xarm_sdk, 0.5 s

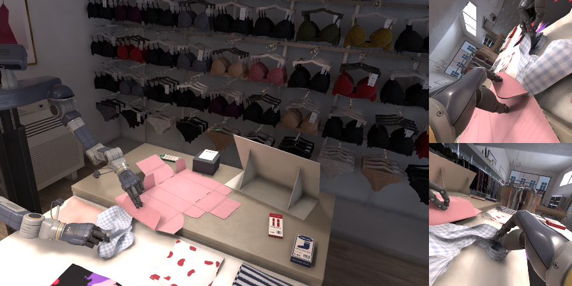R 754 -188 20, 39 56 -73, 84 11 53, 0, tips 11 48 122, 22 42 122, 7 60 130, -10 43 56, -22 42 51. L 714 33 32, 48 3 -87, -75 53 -40, 70, tips 9 -12 127, 23 -93 128, 9 -101 125, -10 -41 62, -22 -40 56. Base. Camera 1460 -783 820, -40 82 -41, 88 46 7
right.set_servo_cartesian([754.5, -188.3, 19.9, 143.9, -25.2, 114.9])
right.set_gripper_position(0)
right.move_thumb(10.5, 47.9, 121.6)
right.move_index(21.9, 41.5, 122.5)
right.move_middle(7.2, 59.7, 130.4)
right.move_ring(-9.8, 43.4, 55.7)
right.move_little(-21.8, 41.5, 50.7)
left.set_servo_cartesian([713.8, 33.4, 32.3, -155.7, 16.3, -117.9])
left.set_gripper_position(617)
left.move_thumb(9.2, -12.3, 127.1)
left.move_index(23.3, -92.6, 127.9)
left.move_middle(9.3, -101.4, 125.4)
left.move_ring(-10.2, -40.7, 61.8)
left.move_little(-21.7, -40.2, 56.2)
base.move(0.0, 0.0, 0.0)

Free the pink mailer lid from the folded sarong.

right.set_servo_cartesian([755.7, -197.4, 18.0, 144.0, -25.2, 114.8])
right.move_thumb(15.9, 55.8, 118.8)
right.move_index(21.2, 41.0, 121.4)
right.move_middle(5.3, 41.6, 121.3)
right.move_ring(-9.9, 43.6, 55.4)
right.move_little(-21.4, 41.5, 50.7)
left.set_servo_cartesian([714.5, 38.4, 21.6, -156.6, 15.8, -117.2])
left.set_gripper_position(704)
left.move_thumb(14.8, -1.2, 126.5)
left.move_index(23.9, -95.0, 126.6)
left.move_middle(6.8, -97.1, 126.1)
left.move_ring(-10.4, -41.1, 61.2)
left.move_little(-21.3, -40.3, 56.4)
base.move(0.0, -0.1, 0.0)
